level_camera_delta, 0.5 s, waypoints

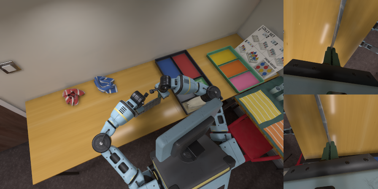R 175 980 502, -3 100 5, -54 -5 84, 2. L 2 981 388, -3 100 5, 54 6 -84, 2. Base. Camera 1943, 4 89 46, 100 -4 0

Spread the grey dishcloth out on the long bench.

R499501503500500500498 L499501502500500500498 B497501499
